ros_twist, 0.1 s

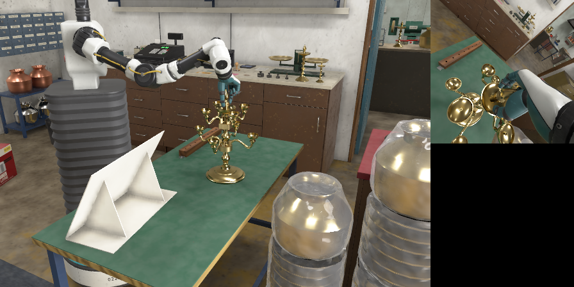R 563 -446 339, 0 0 -100, 56 83 0, 44, tips 15 18 124, 24 76 125, 7 77 125, -10 40 66, -21 39 59. Base. Camera 199 -1879 740, 20 91 -37, 98 -22 -1

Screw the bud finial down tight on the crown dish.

twist: {linear: {x: 0.000, y: 0.000, z: 0.000}, angular: {x: 0.00, y: 0.00, z: 0.00}}
gripper: {position: 0.035}
thumb: {thumb_x: 0.000, thumb_y: 0.000, thumb_z: 0.000}
index: {index_x: 0.000, index_y: 0.000, index_z: 0.000}
middle: {middle_x: 0.000, middle_y: 0.000, middle_z: 0.000}
ring: {ring_x: 0.000, ring_y: 0.000, ring_z: 0.000}
little: {little_x: 0.000, little_y: 0.000, little_z: 0.000}
cmd_vel: {linear: {x: 0.000, y: 0.000}, angular: {z: 0.00}}
